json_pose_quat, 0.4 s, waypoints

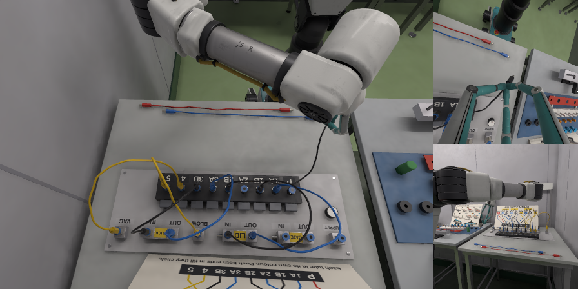R 472 -101 155, -17 32 -93, 34 91 24, 0, tips 0 -4 200, 3 4 201, -5 4 201. Base. Camera 762 -381 654, -43 0 -90, 3 100 -1
{"arm": {"position": [0.472, -0.101, 0.155], "rotation": [0.113, -0.160, -0.970, -0.144], "gripper": 0.000, "thumb": [0.000, -0.004, 0.200], "index": [0.003, 0.004, 0.201], "middle": [-0.005, 0.004, 0.201]}, "base": [0.000, 0.000, 0.000]}

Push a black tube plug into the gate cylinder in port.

{"arm": {"position": [0.509, -0.122, 0.222], "rotation": [-0.007, -0.119, -0.991, -0.054], "gripper": 0.007, "thumb": [0.000, 0.007, 0.196], "index": [-0.011, -0.006, 0.194], "middle": [0.009, -0.005, 0.194]}}
